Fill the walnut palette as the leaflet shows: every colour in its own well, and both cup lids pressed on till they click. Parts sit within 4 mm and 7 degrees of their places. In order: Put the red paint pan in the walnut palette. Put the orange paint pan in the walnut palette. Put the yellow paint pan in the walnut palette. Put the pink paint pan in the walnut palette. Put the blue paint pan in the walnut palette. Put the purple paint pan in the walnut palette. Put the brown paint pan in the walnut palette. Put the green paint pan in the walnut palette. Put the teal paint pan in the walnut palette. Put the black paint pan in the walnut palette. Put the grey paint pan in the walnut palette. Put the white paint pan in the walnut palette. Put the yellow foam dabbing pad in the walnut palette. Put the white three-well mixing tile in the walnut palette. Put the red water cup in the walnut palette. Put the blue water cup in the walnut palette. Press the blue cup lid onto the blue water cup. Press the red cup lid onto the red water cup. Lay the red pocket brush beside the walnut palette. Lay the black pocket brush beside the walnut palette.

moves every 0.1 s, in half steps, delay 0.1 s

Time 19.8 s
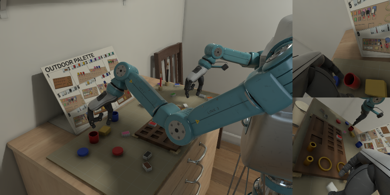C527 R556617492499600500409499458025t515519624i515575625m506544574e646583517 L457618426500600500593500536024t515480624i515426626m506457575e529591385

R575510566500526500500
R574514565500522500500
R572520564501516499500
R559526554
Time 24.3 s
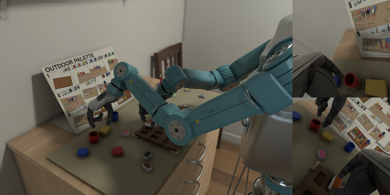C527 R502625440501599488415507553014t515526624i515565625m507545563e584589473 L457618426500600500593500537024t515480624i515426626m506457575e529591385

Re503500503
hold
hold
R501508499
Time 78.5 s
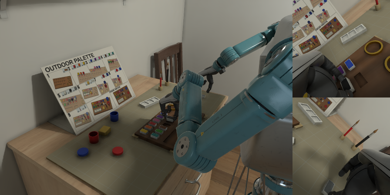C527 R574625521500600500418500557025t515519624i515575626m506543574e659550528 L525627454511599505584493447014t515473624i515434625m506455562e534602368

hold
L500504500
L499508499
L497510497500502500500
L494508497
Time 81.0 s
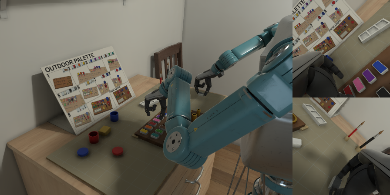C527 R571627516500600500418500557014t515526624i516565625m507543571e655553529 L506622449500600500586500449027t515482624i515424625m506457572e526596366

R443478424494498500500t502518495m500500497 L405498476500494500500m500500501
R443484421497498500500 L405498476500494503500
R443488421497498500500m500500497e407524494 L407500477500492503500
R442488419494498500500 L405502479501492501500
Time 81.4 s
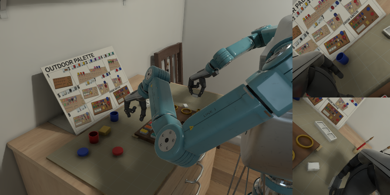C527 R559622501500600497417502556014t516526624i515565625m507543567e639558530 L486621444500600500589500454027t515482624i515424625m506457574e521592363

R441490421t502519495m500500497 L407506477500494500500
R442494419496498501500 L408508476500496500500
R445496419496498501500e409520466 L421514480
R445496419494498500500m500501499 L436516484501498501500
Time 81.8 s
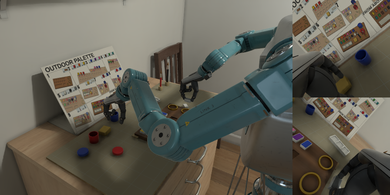C527 R547620483500600494417503555014t516526624i515565625m507543564e619563525 L466622439501600499591499458027t515482624i515424625m506457574e516587363

R442498419 L463510492
R442502419497498500500 L489504497
R443504421496498501500
R443504421496498501500e431512442 L500500500
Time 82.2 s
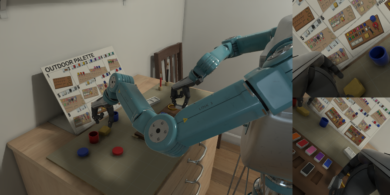C527 R535620466500600491416505554014t516526624i515565625m507544563e600567516 L457624437500600500591500459027t515482624i515424625m506457574e515585364

R446508424496498501500e436508439
R452514432e448510442
R469528455
R486536480
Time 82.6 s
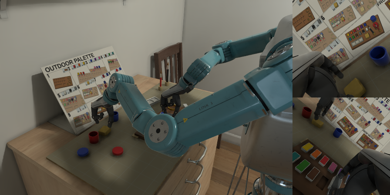C527 R523622450500599488415507553014t516526624i515565625m507544563e587570503 L457624437500600500591500459027t515482624i515424625m506457574e515585364

R497526494
hold
hold
hold
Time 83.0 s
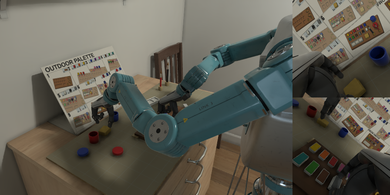C527 R521627447500599488415506553014t516526624i515565625m507544563e586573500 L457624437500600500591500459027t515482624i515424625m506457574e515585364

R499506501
R499512501
R499512504
R500508506
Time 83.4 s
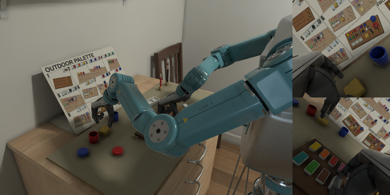C527 R521628448500599488415506553014t516526624i515565625m507544563e586573499 L457624437500600500591500459027t515482624i515424625m506457574e515585364

R500506500513500499500
R500506492525500500500
R499504493520500500500
hold
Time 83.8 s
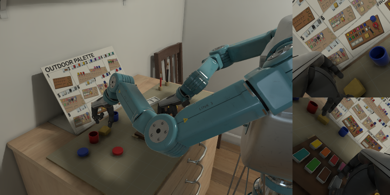C527 R521629447500600499415501553014t516526624i515565625m507544563e584573496 L457624437500600500591500459027t515482624i515424625m506457574e515585364

hold
R501502499500500500500t501514496i502487496
R503500497t500505499i500495499
Rt500499500i500501500
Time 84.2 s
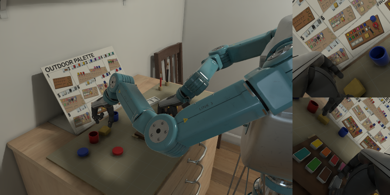C527 R521629447500600500415500553015t516526624i515565625m507544563e583573495 L457624437500600500591500459027t515482624i515424625m506457574e515585364

Rt500498500i500501500
Rt500498500i500501500
R501498501t500498500i500501500
R504482507t500496500i500505500m500500502
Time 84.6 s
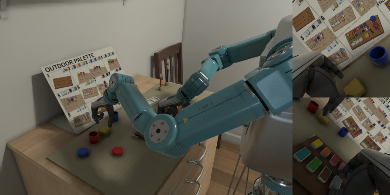C527 R521629447500600500415500553018t516524624i515568625m507544563e583573495 L457624437500600500591500459027t515482624i515424625m506457574e515585364

R507466516500502500500t500499500i500504500m500499504e501480518
R520464537500514500500t500497500i500506500m500500506e511480528
R534474559500528500500m500500506e524490535
R541484572500536500500m499500506e533498538
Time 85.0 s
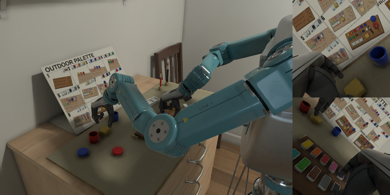C527 R524623453500600500419500559023t515521624i515573625m507544568e584571499 L457624437500600500591500459027t515482624i515424625m506457574e515585364

R542490574500538500500m499500505
R541494572501538499500
R541496572501540499500m500500502
R542500574501540499500i500499500e537502531
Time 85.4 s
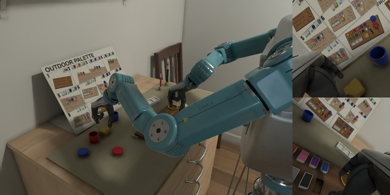C527 R533621468500600500438500579025t515520624i515575626m506544573e592571507 L457624437500600500591500459027t515482624i515424625m506457574e515585364

R542502574501538499500e540500531
R542504574501538499500e541502530
R541508572500540500500e542504525
R537516565500538500500e538506518
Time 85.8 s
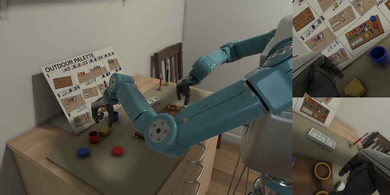C527 R543622484500600500463500593025t515519624i515575626m506543574e600572513 L457624437500600500591500459027t515482624i515424625m506457574e515585364

R531522554500532500500e530508513
R518516530501520499500
R507506510
R500500500
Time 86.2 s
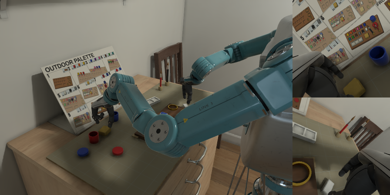C527 R548625493500600500482500598025t515519624i515575626m506543574e607573516 L457624437500600500591500459027t515482624i515424625m506457574e515585364

hold
hold
R500524500
R501544499t500503500i500496500
R501540499t500505500i500494500
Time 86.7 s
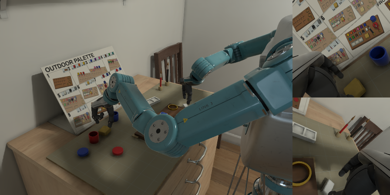C527 R548627493500600500482500598025t515519624i515575626m506543574e607574516 L457624437500600500591500459027t515482624i515424625m506457574e515585364

R500522500i500494500
R500508500t499504500i500494500
Rt499504500i500494500
Rt500504500i500494500
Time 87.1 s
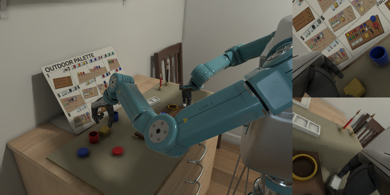C527 R548632493500600500482500598017t515524624i515569626m506543574e608576515 L457624437500600500591500459027t515482624i515424625m506457574e515585364

R500498500t501503500i501496499
R500488500t501509498i501489497m500500498
R499474499t502517495i503483494m500500497
R493462490t501519494i502483494m500500497
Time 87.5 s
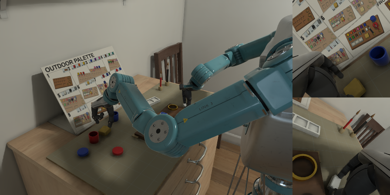C527 R548631493500600500482500598015t515525625i515566626m506544574e608576515 L457624437500600500591500459027t515482624i515424625m506457574e515585364

R487458479499498501500t501520494i503481494m500500497e473474499
R480462466499486501500m500500497e467464501
R476472459497472503500t502519495m500500497e473470501
R473482453494464503500m500500497
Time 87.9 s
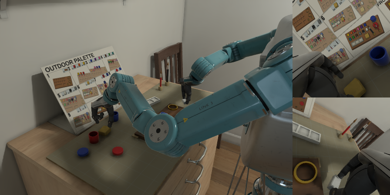C527 R546623489499600500478500598014t515526624i515565625m506544570e603571515 L457624437500600500591500459027t515482624i515424625m506457574e515585364

R472486452494462503500
R472492452494462503500m500500497 L500500500
R470496451494462503500
R472500452494462503500m500500497
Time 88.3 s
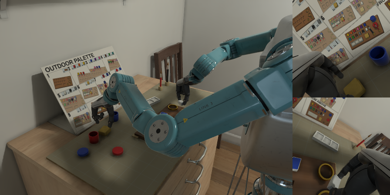C527 R540620478498600496452503588014t515526624i516565625m506544566e600569514 L457624437500600500591500459027t515482624i515424625m506457574e515585364

R472504452494462503500e487492493
R472512452494462503500e489500492
R472518455493462501500m500501499e494510492
R477526463493462501500
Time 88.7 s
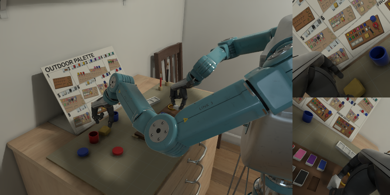C527 R534621468498600492430505571014t515526624i516565625m506544564e597568513 L457624437500600500591500459027t515482624i515424625m506457574e515585364

R483530472494466500500
R493522484497480500500
hold
hold
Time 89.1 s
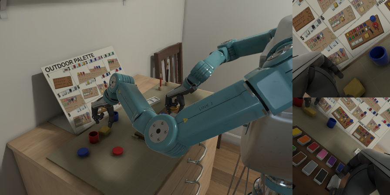C527 R530627461501599488416507553014t515526624i516565625m506545563e596570512 L457624437500600500591500459027t515482624i515424625m506457574e515585364

R500500503499500501500
hold
hold
R500508500499502501500
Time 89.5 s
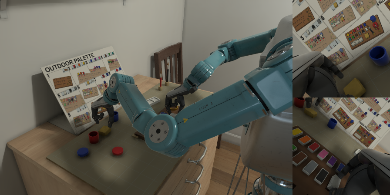C527 R530627462500599487415507553014t515526624i516565625m506545563e597570512 L457624437500600500591500459027t515482624i515424625m506457574e515585364

R500514503499504501500
R500512506
R500508506503502500500
R500506500514500500500
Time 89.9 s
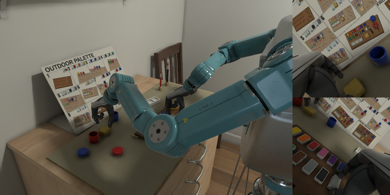C527 R530629462499599487416506554014t515526624i516565625m506545563e598571512 L457624437500600500591500459027t515482624i515424625m506457574e515585364

R499508493524500501500
R499506493518500501500
hold
R500506500501500499500
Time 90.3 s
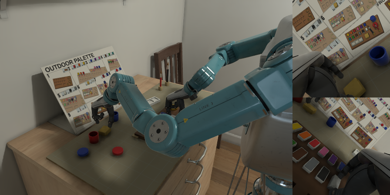C527 R530629462498600499416499554014t515526624i515565625m506545563e594572508 L457624437500600500591500459027t515482624i515424625m506457574e515585364

hold
hold
R501504499t501510498i501491498 L500522500500498500500
R503502497t501500500i500499500 L501544501500494500500t500497500i500503500e507506504
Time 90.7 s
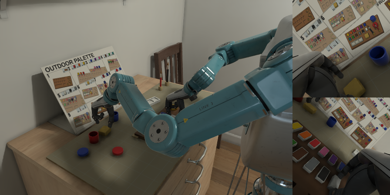C527 R530629462499600499416499555014t515526624i516565625m506545563e594572508 L457624437500600500591500459027t515482624i515424625m506457574e515585364

Rt500499500i500501500 L501542501t500495500i500505500e507506504
Rt500498500i500501500 L499522501i500505500
Rt500498500i500502500 L500510500t500495500i500505500
R500500500t500497500i500503500 Lt500496500i500505500
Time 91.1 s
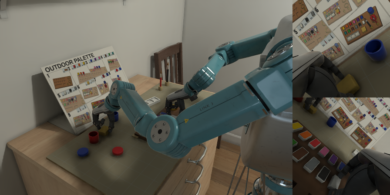C527 R530629462499600499416499555017t516524625i515567626m506545563e594572508 L457632437500600500592500461021t515478624i515427625m506457574e516586364

R499484504t500495500i500507500m500499504 Lt500496500i500505500
R493466513t500497500i500505500m500499506 L500496500t501498499i501503499
R475464537500504500500t500494500i500507500m500500506e497470517 L503488500t501491498i502510498m500500498
R456472564500510500500t500491500i500509500m500500506e499468518 L510476501500502500500t501484496i502516496m500500497
